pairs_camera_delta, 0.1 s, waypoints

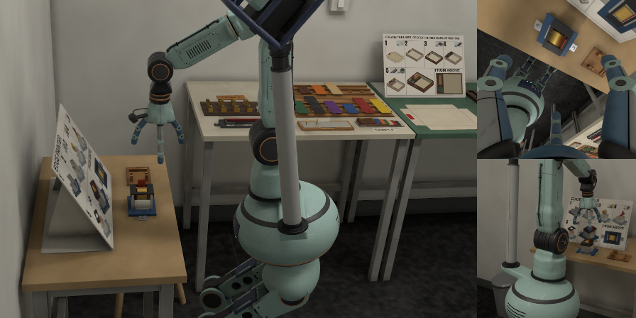R -239 -38 1937, -7 88 47, -17 -48 86, 142, tips 0 -82 146, 71 41 147, -71 41 147. Base. Camera 1070, 8 -89 -46

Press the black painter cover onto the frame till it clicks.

position x=+3 y=-4 z=-2 rotation rx=+0.1 ry=+0.3 rz=-0.6 thumb thumb_x=+0 thumb_y=+0 thumb_z=+0 index index_x=-1 index_y=+0 index_z=+0 middle middle_x=+0 middle_y=+0 middle_z=+0 | base forward=+0 left=+0 turn_left=+0.0
